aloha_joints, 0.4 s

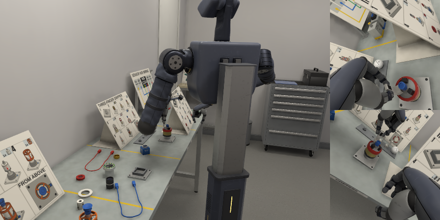R joints 65 44 -103 112 -137 36 -152, 432 -66 125, 1 0 -100, 53 85 0, 16, tips 15 25 124, 15 69 126, 7 43 74, -10 40 66, -21 39 60. L joints 3 20 -24 119 2 -79 32, 462 161 130, 0 -2 -100, -100 -1 0, 2, tips 16 -34 125, 16 -58 125, 6 -45 63, -10 -43 56, -22 -42 51. Torso joints 890. Base. Camera -1066 547 632, 93 -24 -26, -24 -97 2
[0.048, 0.353, -0.418, 2.071, 0.041, -1.381, 0.551, 0.03, 0.016, -0.034, 0.125, 0.016, -0.058, 0.125, 0.006, -0.045, 0.063, -0.010, -0.043, 0.056, -0.022, -0.042, 0.051, 1.142, 0.762, -1.790, 1.954, -2.394, 0.629, -2.645, 0.17, 0.015, 0.025, 0.124, 0.015, 0.069, 0.126, 0.007, 0.043, 0.074, -0.010, 0.040, 0.066, -0.021, 0.039, 0.060, 0.890, 0.000, 0.000, 0.000]

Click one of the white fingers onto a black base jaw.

[0.046, 0.353, -0.418, 2.071, 0.039, -1.378, 0.551, 0.04, 0.016, -0.032, 0.125, 0.016, -0.059, 0.125, 0.006, -0.044, 0.063, -0.010, -0.044, 0.056, -0.022, -0.042, 0.051, 1.141, 0.762, -1.790, 1.954, -2.395, 0.629, -2.644, 0.17, 0.015, 0.025, 0.125, 0.015, 0.068, 0.125, 0.007, 0.044, 0.074, -0.010, 0.040, 0.066, -0.021, 0.039, 0.059, 0.890, 0.000, 0.000, 0.000]
